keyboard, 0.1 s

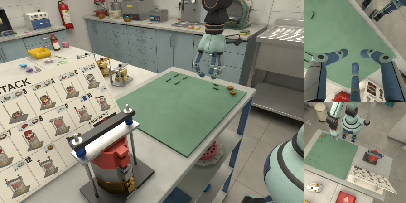R 198 304 658, 0 100 -1, -50 -1 -87, 32, tips 0 -27 146, 20 11 145, -20 11 145. Base. Camera 476, -3 53 84, 100 5 0

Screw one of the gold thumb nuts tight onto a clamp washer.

> d15 f8 w15 q1 z5
